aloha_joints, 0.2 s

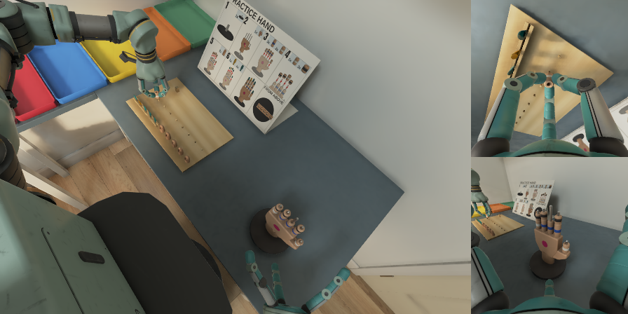R joints -26 42 -10 141 49 -12 109, 357 -145 164, 76 64 0, 56 -66 -50, 142, tips 0 -109 127, 96 55 129, -96 55 129. L joints 67 76 -82 91 -123 90 48, 418 526 51, 0 0 -100, 50 86 0, 11, tips 0 13 146, 13 -7 146, -11 -7 146. Torso joints 358. Base. Camera 199 -54 690, 38 29 -88, 75 -65 11
[1.165, 1.329, -1.425, 1.580, -2.138, 1.574, 0.837, 0.08, 0.000, 0.013, 0.146, 0.013, -0.007, 0.146, -0.011, -0.007, 0.146, -0.458, 0.725, -0.180, 2.458, 0.848, -0.213, 1.896, 1.00, 0.000, -0.109, 0.127, 0.096, 0.055, 0.129, -0.096, 0.055, 0.129, 0.358, 0.000, 0.000, 0.000]

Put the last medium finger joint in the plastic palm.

[1.218, 1.346, -1.414, 1.611, -2.158, 1.659, 0.812, 0.00, 0.000, 0.003, 0.141, 0.000, 0.000, 0.139, 0.002, 0.002, 0.138, -0.458, 0.725, -0.180, 2.458, 0.848, -0.213, 1.896, 1.00, 0.000, -0.109, 0.127, 0.095, 0.055, 0.129, -0.095, 0.055, 0.129, 0.358, 0.000, 0.000, 0.000]
